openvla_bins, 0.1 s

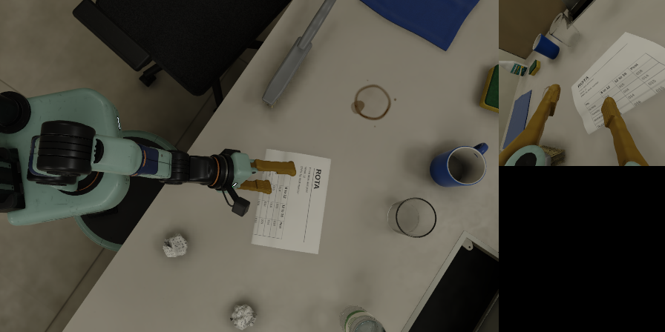R 54 24 921, 83 9 55, -53 46 72, 70. Camera 1000, -1 -11 -99

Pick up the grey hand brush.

128 122 128 115 132 112 178
